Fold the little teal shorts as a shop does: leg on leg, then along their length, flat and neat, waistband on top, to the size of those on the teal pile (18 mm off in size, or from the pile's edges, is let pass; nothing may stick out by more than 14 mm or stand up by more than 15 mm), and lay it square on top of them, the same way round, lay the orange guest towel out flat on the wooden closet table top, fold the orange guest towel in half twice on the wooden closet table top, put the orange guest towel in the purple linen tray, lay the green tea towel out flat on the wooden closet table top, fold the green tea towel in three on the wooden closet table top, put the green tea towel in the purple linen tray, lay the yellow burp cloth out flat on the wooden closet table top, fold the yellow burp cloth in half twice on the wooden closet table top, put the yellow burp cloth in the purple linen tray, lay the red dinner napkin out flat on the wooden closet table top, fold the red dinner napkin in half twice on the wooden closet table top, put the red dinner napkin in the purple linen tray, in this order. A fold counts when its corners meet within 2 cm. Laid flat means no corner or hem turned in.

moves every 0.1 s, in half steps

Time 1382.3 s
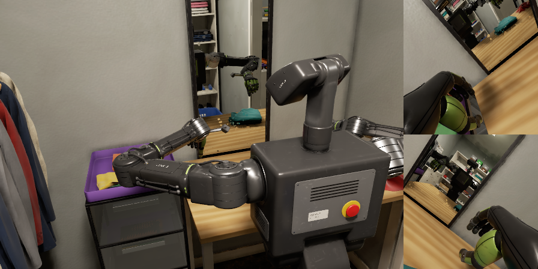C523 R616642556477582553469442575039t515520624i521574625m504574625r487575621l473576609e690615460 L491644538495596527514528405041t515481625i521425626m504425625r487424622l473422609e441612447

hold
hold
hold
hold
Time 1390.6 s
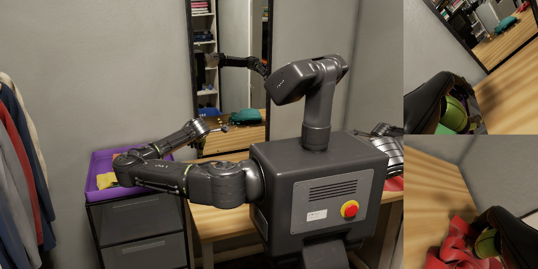C523 R687678559505599509550489586000t516544622i521557625m504556624r487553621l473555609e690617460 L490644538496596527514528405041t515481625i521425626m504425625r487424622l473422609e441612447

R498478494503500498500 L512506493499504496500
R499464491509498496500 L523512491499508491500
R497452490512496493500r500499500 L536518488498512484500
R495442489514496492500 L542520487497516482500
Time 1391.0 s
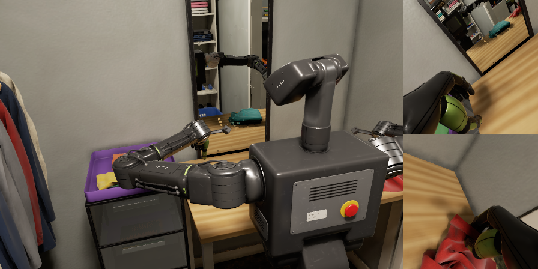C523 R687672558508599515548483586000t517544622i521557625m504556624r487553621l473555609e691613457 L496647537504596526510526404041t515481625i521425626m504425625r487424622l473422609e441614447

R495438489514498492500 L542520487497516482500
R494440492514496492500 L541518488497516482500i500501500r500501500
R494442492514496492500 L541518488497514482500
R494442492514496495500l500499500 L539514489499514481500
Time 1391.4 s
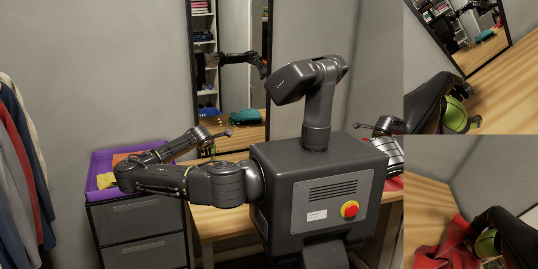C523 R686659557514596526545471585000t517544622i521557625m504556624r487552621l473555609e693606452 L506651534519596523502523403041t515481625i521425626m504425625r487425622l473422609e441617447

R494440495514496495500 L539510489499516481500
R492438496514496492500 L536506488499514481500m500501500l500501500
R492436496516496491500 L536504488499514481500
R493434498517494493500 L535502487499512481500e500504500
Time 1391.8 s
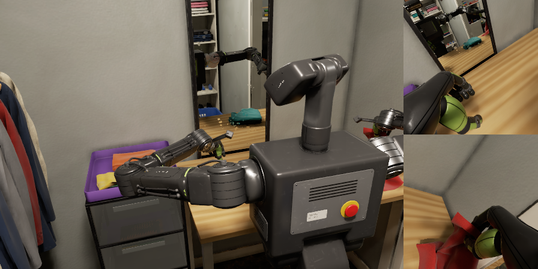C523 R685646557518592536540460582000t517544622i521557625m504556624r487552621l473554609e694600448 L515653532534592519495522403041t515481625i521426626m504425625r487425622l473423609e441620446

R492432499517490493500 L534502485500510480500
R489430498518490494500 L534500482500510480500
R486428501520490493500 L533498481500510480500
R484430505520488493500 L531496482502510479500
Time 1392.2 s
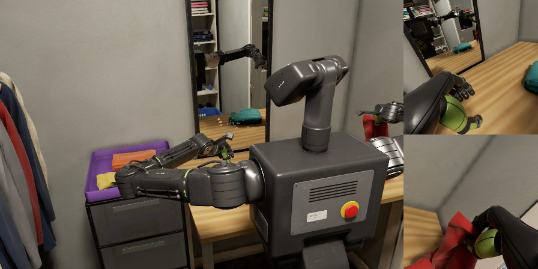C523 R683632558519585549532447578000t517544622i521557625m504556624r487552621l473554609e694595443 L523653529548586515490523403040t515481625i521426626m504426625r487425622l473423609e441622445

R480432507520488493500e502498489 L533496484501508477500
R480432507518490494500 L531496485499508478500
R480432507518490494500 L530496483500510480500
R480432507520490493500 L525496484502508479500
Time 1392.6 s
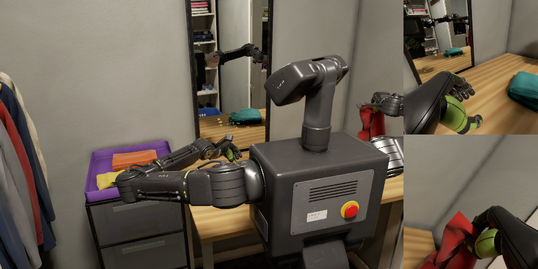C523 R680617560518576562523436573000t517544622i521557625m504556624r487552621l473554609e695595442 L531652526562578512487525404040t515481625i521426626m504426625r487425622l473423609e442625445

R478432507520488493500 L524494485502508479500
R478434507518486494500 L519492486502506479500
R474436509515486497500 L518492487502504479500
R471436511516484498500 L516488488501502477500
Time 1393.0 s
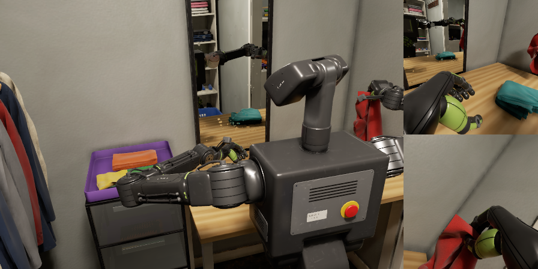C523 R675603563515567573514426566000t517544622i521557625m504556624r487552621l473554609e695595442 L536651523574567510487528405040t515481625i521426626m504426625r487425622l473423609e442628443

R469434512516484498500 L516486491501500477500
R468434514514484499500 L516484491502500479500
R463436517514484499500 L515482489503502478500
R460440517516484498500 L513480491503502478500
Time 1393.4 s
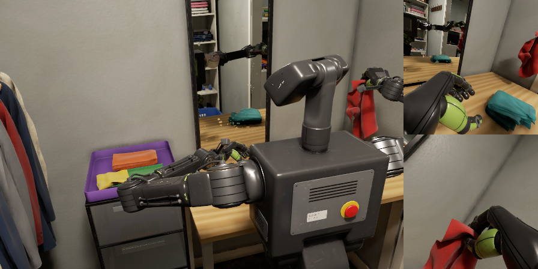C523 R668590567506559581506419558000t517544622i521557625m504556624r487552621l473554609e694599446 L540647522584554510491531405040t515481625i521426626m504426625r487425622l473423609e442632442

R458442513516484498500 L511482492502500479500
R457442509514484499500 L509482491502500479500
R454444504514484499500 L504482492502500479500
R450450502514484499500 L501484494501500477500
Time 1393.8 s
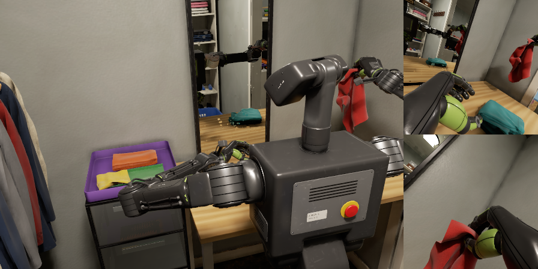C523 R658578570496550587499413550000t517544622i521557625m504556624r487552621l473554609e693605454 L543643521591540510496533406040t515481625i521426626m504426625r487425622l473423609e443635440

R444454501510482500500 L499484496502496479500
R436456500506482501500e483518547 L496484498502492479500
R429456498506482501500 L493486498502492479500
R422456495506482501500 L490482500502492479500
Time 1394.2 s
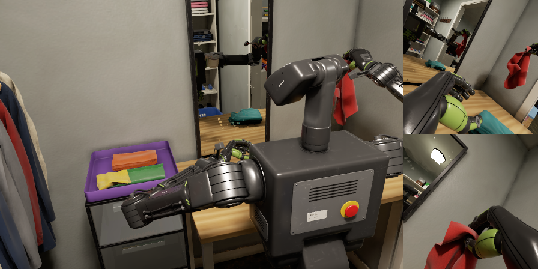C523 R645568571485545588493411544000t517544622i521557625m504556624r487552621l473554609e689610464 L542640521596525515506534406040t515481625i521426626m504426625r487425622l473423609e446643437

R416460497506482501500 L488482501502492479500
R410464499506482501500 L487484499500492480500
R408466500504482502500 L486484501500492480500
R409468497504482502500 L486486501502490479500
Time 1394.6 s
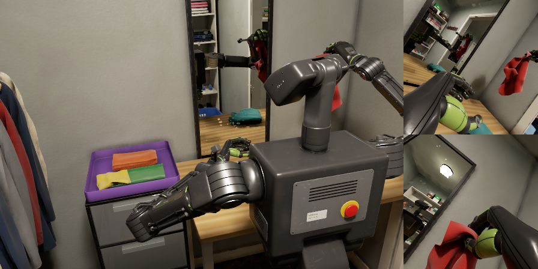C523 R626561571473542587488409540000t517544622i521557625m504556624r487552621l473554609e681612477 L540636521597510520516533407040t515481625i521426626m504426625r487425622l473423609e449652432

R410470496506482501500 L484490502502490479500
R409476495506482501500 L484492499500492480500
R411480493506482501500 L483492500500492480500
R415482493504482502500 L484494502501490482500
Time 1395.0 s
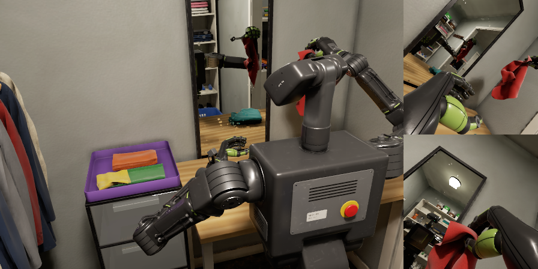C523 R606556570461539584484408535000t517544622i521557625m504556624r487552621l473554609e672613488 L536634522596496527527530408040t515481625i521426626m504426625r487425622l473423609e455660427

R418482493504484502500 L486496501501488482500
R419484495503486500500e457490536 L483498500500486483500
R419484495500486500500 L479500498498484484500
R422484492500486500500 L477502499497482485500
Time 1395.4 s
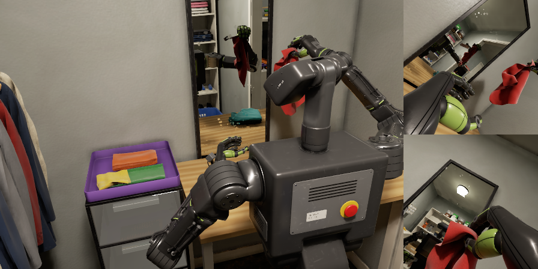C523 R586552569451538578480407532000t517544622i521557625m504556624r487552621l473554609e660610497 L532633523591483538542525413040t515481625i521426626m504426625r487425622l473423609e470673418

R423486489500488500500 L474502502497482485500
R425486485500488500500 L472504503498484484500
R425488485500488500500 L471504501498484484500
R427488484501486502500 L467506499497482485500
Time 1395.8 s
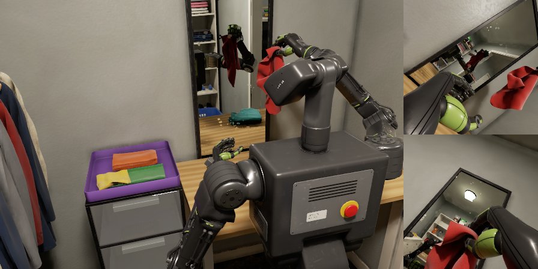C523 R571550567445538574477407530000t517544622i521557625m504556624r487552621l473554609e652609502 L526634525584475548553518417040t515481625i521426626m504426625r487425622l473423609e479679414

R427490482501486502500 L466506500497482485500
R429492480500488500500 L464508502497482485500
R424492481500488500500 L461512501498484484500
R424494481502488499500 L460514502498484484500
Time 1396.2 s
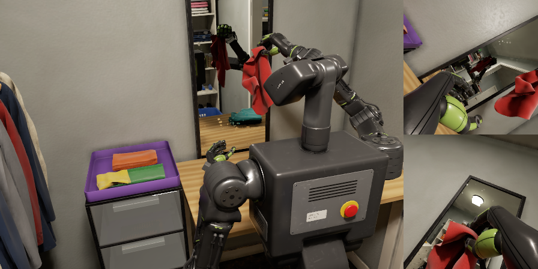C523 R555549564437538568475407528000t517544622i521557625m504556624r487552621l473554609e642608506 L518636526574467559565510425040t515481625i521426626m504426625r487425622l473423609e491683409

R427494482502488499500 L457516502497482485500
R437496482500488500500e463490510 L463514500498484487500
R452496485501490502500e473490507 L473510500497488490500
R470496490501494502500e481496504 L484504499500492493500
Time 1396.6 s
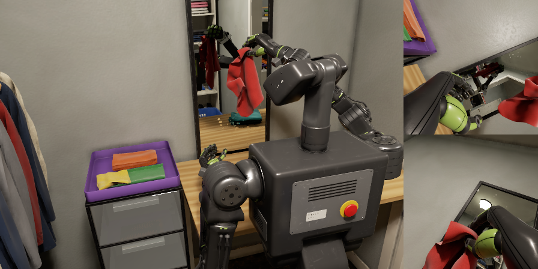C523 R541548560432537563472407525000t517544622i521557625m504556624r487552621l473554609e634606508 L510639527563462567573502432040t515481625i521426626m504426625r487425622l473423609e499684407

L494502499
L499500498499500498500
R502498499
L502498499500500500500
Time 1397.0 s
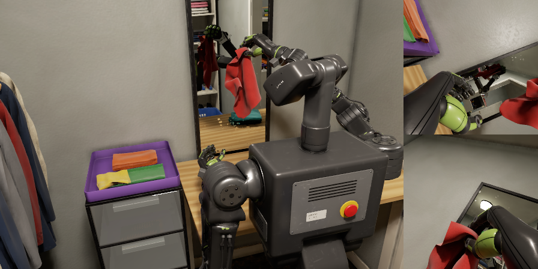C523 R540548560431537562472407525000t517544622i521557625m504556624r487552621l473554609e632606509 L509639527562461568574500433040t515481625i521426626m504426625r487425622l473423609e501684407

L500498497
hold
hold
hold
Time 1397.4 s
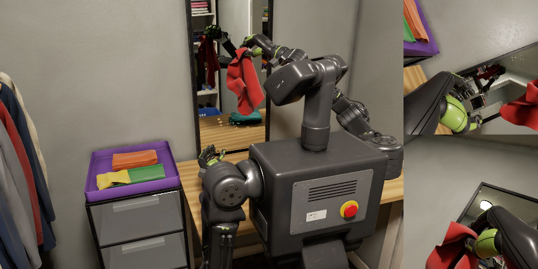C523 R540548560431537562472407525000t517544622i521557625m504556624r487552621l473554609e632606509 L509639527562461568574500433040t515481625i521426626m504426625r487425622l473423609e501684407

hold
hold
hold
hold
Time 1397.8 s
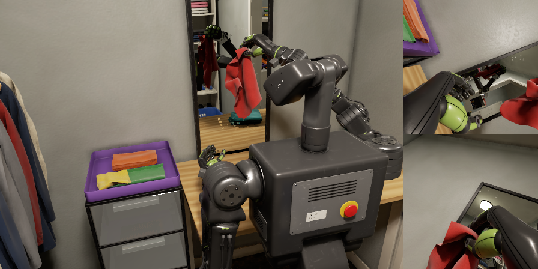C523 R540548560431537562472407525000t517544622i521557625m504556624r487552621l473554609e632606509 L509639527562461568574500433040t515481625i521426626m504426625r487425622l473423609e501684407

hold
hold
hold
hold
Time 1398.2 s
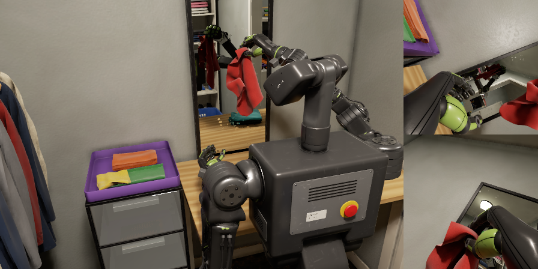C523 R540548560431537562472407525000t517544622i521557625m504556624r487552621l473554609e632606509 L509639527562461568574500433040t515481625i521426626m504426625r487425622l473423609e501684407

hold
hold
hold
hold
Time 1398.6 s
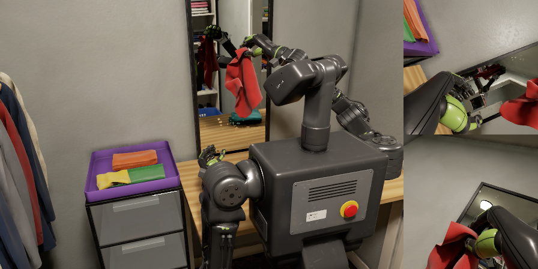C523 R540548560431537562472407525000t517544622i521557625m504556624r487552621l473554609e632606509 L509639527562461568574500433040t515481625i521426626m504426625r487425622l473423609e501684407

hold
hold
hold
hold
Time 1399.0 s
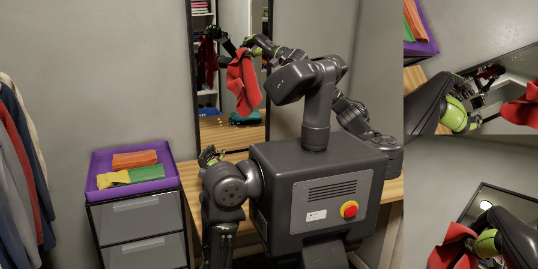C523 R540548560431537562472407525000t517544622i521557625m504556624r487552621l473554609e632606509 L509639527562461568574500433040t515481625i521426626m504426625r487425622l473423609e501684407

hold
hold
hold
hold
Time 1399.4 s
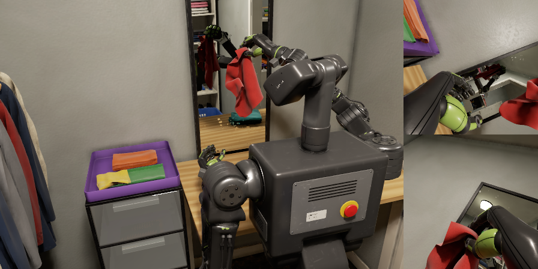C523 R540548560431537562472407525000t517544622i521557625m504556624r487552621l473554609e632606509 L509639527562461568574500433040t515481625i521426626m504426625r487425622l473423609e501684407

hold
hold
hold
hold
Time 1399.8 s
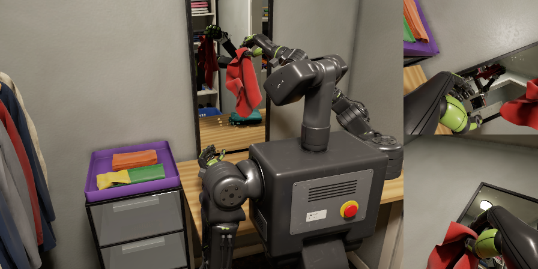C523 R540548560431537562472407525000t517544622i521557625m504556624r487552621l473554609e632606509 L509639527562461568574500433040t515481625i521426626m504426625r487425622l473423609e501684407

hold
hold
hold
hold
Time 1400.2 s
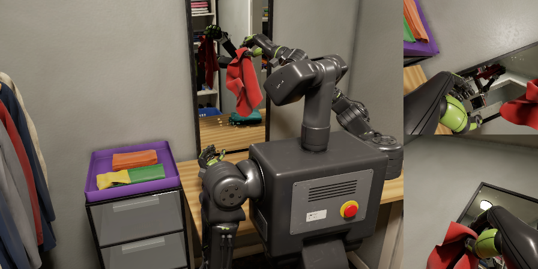C523 R540548560431537562472407525000t517544622i521557625m504556624r487552621l473554609e632606509 L509639527562461568574500433040t515481625i521426626m504426625r487425622l473423609e501684407

hold
hold
hold
hold
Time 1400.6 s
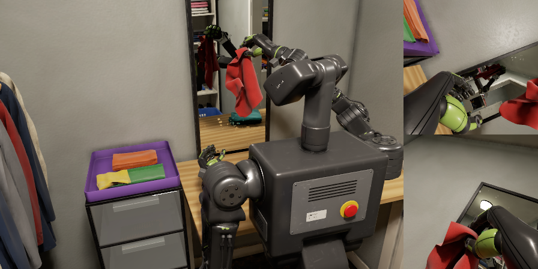C523 R540548560431537562472407525000t517544622i521557625m504556624r487552621l473554609e632606509 L509639527562461568574500433040t515481625i521426626m504426625r487425622l473423609e501684407

hold
hold
hold
hold
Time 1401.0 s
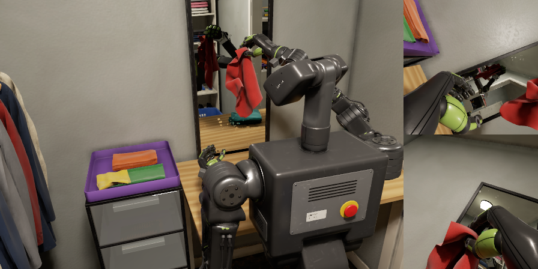C523 R540548560431537562472407525000t517544622i521557625m504556624r487552621l473554609e632606509 L509639527562461568574500433040t515481625i521426626m504426625r487425622l473423609e501684407

hold
hold
hold
hold
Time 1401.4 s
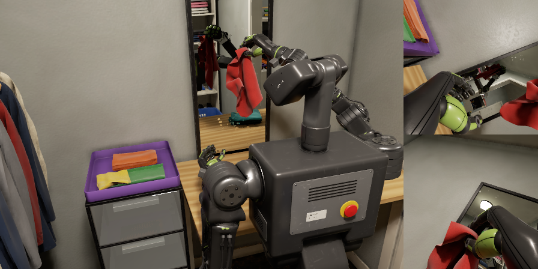C523 R540548560431537562472407525000t517544622i521557625m504556624r487552621l473554609e632606509 L509639527562461568574500433040t515481625i521426626m504426625r487425622l473423609e501684407

R496498495500504500500 L504496502502498499500
R491498494500510500500 L508496507503494498500
R486498495500518500500 L511496512506490498500
R484498495500522500500 L515496514506488498500
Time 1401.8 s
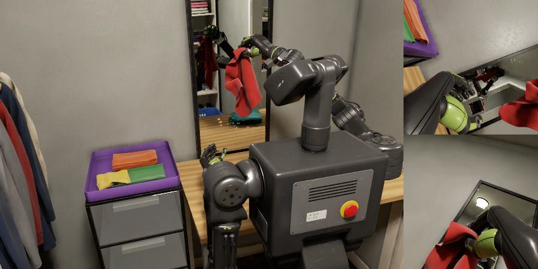C523 R538549560437537568475407528000t517544622i521557625m504556624r487552621l473554609e629607509 L510639529558458570578501437040t515481625i521426626m504426625r487425622l473423609e505685409

R482498493500524500500 L516496515505488496500
R484498492500526500500 L516496515506488495500
R482498493500526500500 L518498514506488495500
R482496493502524499500 L518498514508488497500
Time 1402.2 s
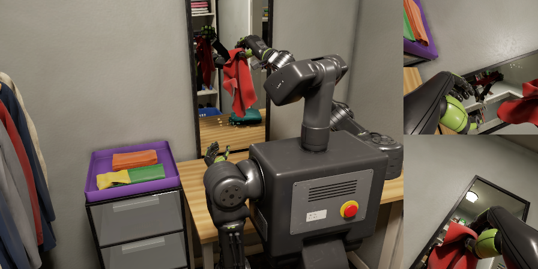C523 R535549560451538579481407532000t517544622i521557625m504556624r487552621l473554609e619607510 L514639533550454573583501444040t515481625i521426626m504426625r487425622l473423609e514684412

R482498493502524499500 L516496515506488498500e525496521
R482500493500524500500 L516496515505488496500e523494521
R481498494500524500500 L516496515506488495500e521494522
R484498495500524500500 L515496514506488495500e514496522
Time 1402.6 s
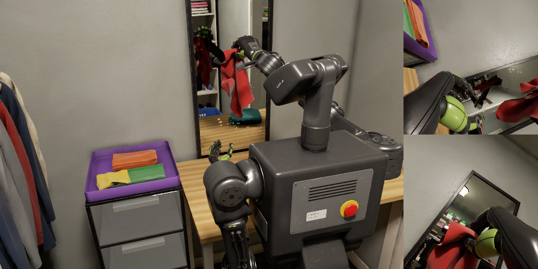C523 R532549559466537586486407535000t517544622i521557625m504556624r487552621l473554609e611605510 L517638536542449575588502452040t515481625i521426626m504426625r487425622l473423609e519683417

R489498495 L509496509e492500516
Le467502509
R500498497500502500500 L500498497e450504507
Le441502508
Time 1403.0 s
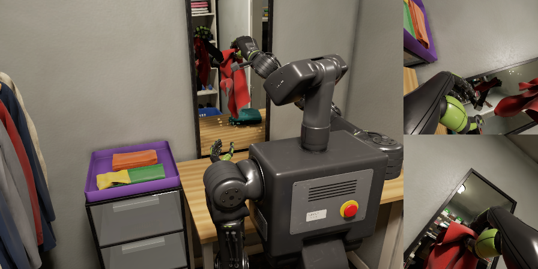C523 R531549559470537588488407536000t517544622i521557625m504556624r487552621l473554609e607604510 L518638537540448575589501454040t515481625i521426626m504426625r487425622l473423609e514684419

Le433498514
Le427494519
Le422488522
Le421482528
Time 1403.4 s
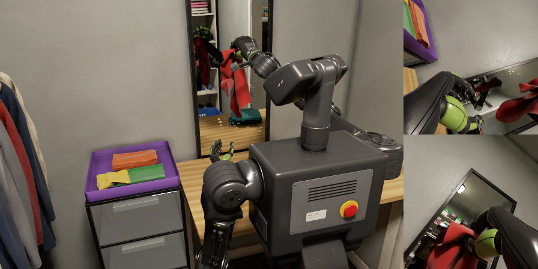C523 R531549559470538588488407536000t517544622i521557625m504556624r487552621l473554609e607604510 L517638537540448576589501454040t515481625i521426626m504426625r487425622l473423609e499683422

Le422476532
L502498499e424472535
Le430466539
Le433462541
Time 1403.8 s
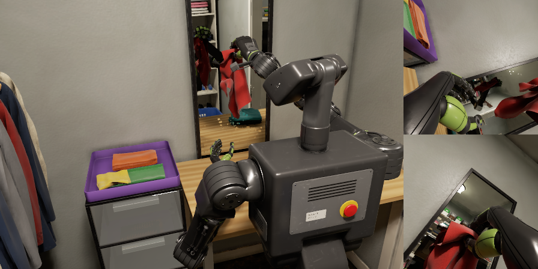C523 R531549559470538588488407536000t517544622i521557625m504556624r487552621l473554609e607604510 L517638537540448576589501454040t515481625i521426626m504426625r487425622l473423609e482677429

R500496497500502500500 L503496500501498502500i500499500m500499500r500499500l500499500e446462542
R495498496500510500500 L509496506503494500500e487480537
R486498495500520500500 L515496514505490496500e524498529
R482498493500524500500 L519498516506488495500
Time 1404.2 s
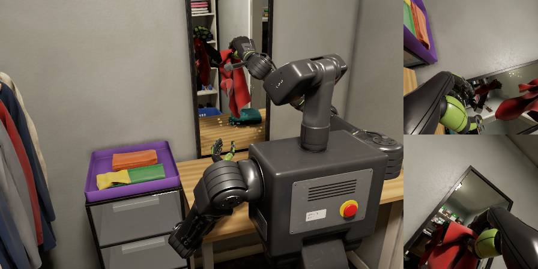C523 R529549559478538590491407537000t517544622i521557625m504556624r487552621l473554609e603602509 L519638540535446576591501459041t515481625i521425626m504425625r487424622l473422609e478672437

R482496493500524500500 L519496516508488497500
R484498495500524500500e459476488 L521496515506488498500
R484500495502524499500e466466488 L521496515505488496500
R485500496500524500500e468460486 L519496516506488495500
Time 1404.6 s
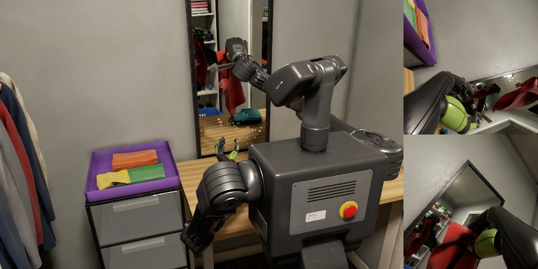C523 R526549558495538593498407537000t517544622i521557625m504555624r487552621l473554609e594597507 L523637543526441576595500468041t515481625i521425626m504425625r487424622l473422609e487674442

R486498495500524500500e468458484 L516494515506488495500
R488500497500518500500e474466484 L514498512504490499500
R492500496500514500500e482478489 L510498507502494499500
L507496502502498499500
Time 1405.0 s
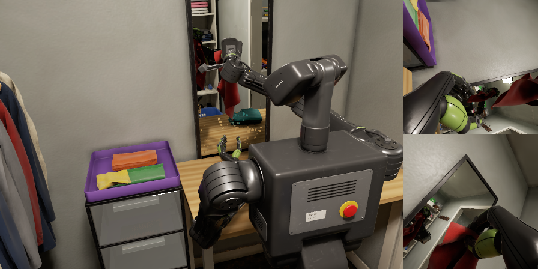C523 R523549558507538592503407537000t517544622i521557625m504555624r487552621l473554609e589589503 L525637546521438576596500473041t515481625i521425626m504425625r487424622l473422609e494673446

hold
R502500499
hold
hold
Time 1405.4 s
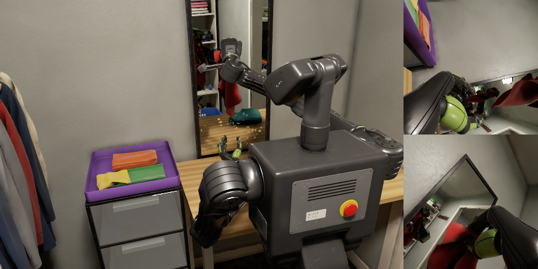C523 R523550558507538592503407538000t517544622i521557625m504555624r487552621l473554609e588589503 L525637546521438576596500473041t515481625i521425626m504425625r487424622l473422609e495673447

hold
R505498496 L503496498
hold
R506498498
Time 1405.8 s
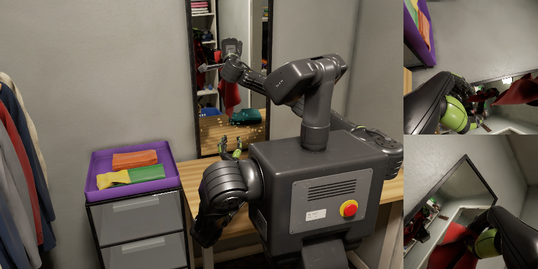C523 R524550558507538592503407538000t517544622i521557625m504555624r487552621l473554609e589589503 L525637546521438576596500473041t515481625i521425626m504425625r487424622l473422609e495673447

hold
hold
hold
hold
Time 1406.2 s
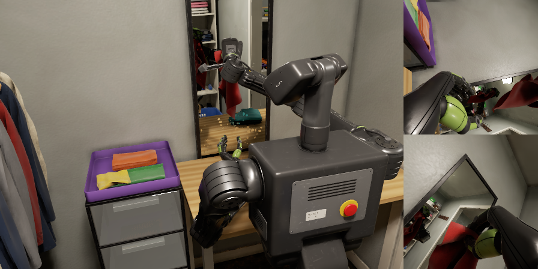C523 R524550558507538592503407538000t517544622i521557625m504555624r487552621l473554609e589589504 L525637546521438576596500473041t515481625i521425626m504425625r487424622l473422609e495673447

hold
hold
hold
hold
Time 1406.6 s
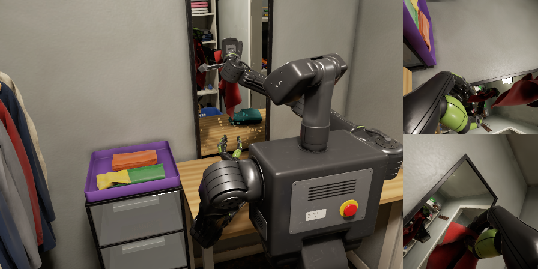C523 R524550558507538592503407538000t517544622i521557625m504555624r487552621l473554609e589589504 L525637546521438576596500473041t515481625i521425626m504425625r487424622l473422609e495673447

hold
hold
hold
hold
